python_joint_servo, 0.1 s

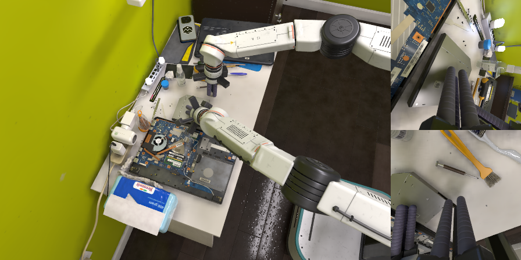R joints 85 18 74 35 80 89 -13, 806 -220 787, 0 9 -100, 6 -99 -9, 12. L joints 91 -8 35 43 135 11 86, 871 -116 778, 60 -43 -68, 55 -40 74, 10. Torso joints 704. Camera 594 423 1805, 19 -40 -90, -94 -34 -5
right.servo_j([1.480, 0.306, 1.299, 0.618, 1.397, 1.548, -0.235])
right.gripper.move(0.012)
left.servo_j([1.583, -0.143, 0.609, 0.745, 2.363, 0.185, 1.500])
left.gripper.move(0.010)
torso.move(0.704)

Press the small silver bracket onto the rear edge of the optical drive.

right.servo_j([1.478, 0.300, 1.299, 0.607, 1.398, 1.551, -0.241])
right.gripper.move(0.009)
left.servo_j([1.599, -0.151, 0.567, 0.784, 2.372, 0.153, 1.550])
left.gripper.move(0.009)
